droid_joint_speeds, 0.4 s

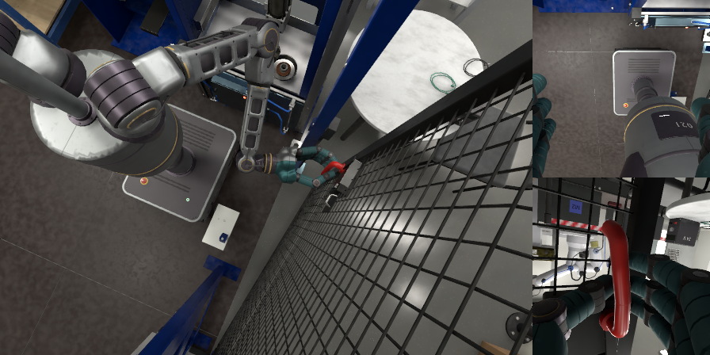R joints 28 104 -51 118 42 -92 -40, 183 -789 334, 33 -93 -18, 92 36 -15, 11, tips 0 -21 232, 37 18 235, 0 18 235, -37 18 235. L joints -76 -7 -60 143 -34 51 130, 354 189 706, 0 1 -100, 0 -100 -1, 202, tips 0 120 232, 37 -117 235, 0 -117 235, -37 -117 235. Torso joints 281. Camera -96 -615 1538, 12 4 -99, 39 -92 1

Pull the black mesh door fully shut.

[-0.20, 0.07, 0.39, 0.27, 0.29, -0.26, -0.01, 0.95, 0.000, 0.001, -0.002, 0.000, 0.000, 0.000, 0.000, 0.000, 0.000, 0.000, 0.000, 0.000, 0.00, -0.01, 0.01, 0.00, 0.00, 0.01, 0.00, 0.00, 0.000, 0.000, 0.000, 0.000, 0.000, 0.000, 0.000, 0.000, 0.000, 0.000, 0.000, 0.000, -0.002]
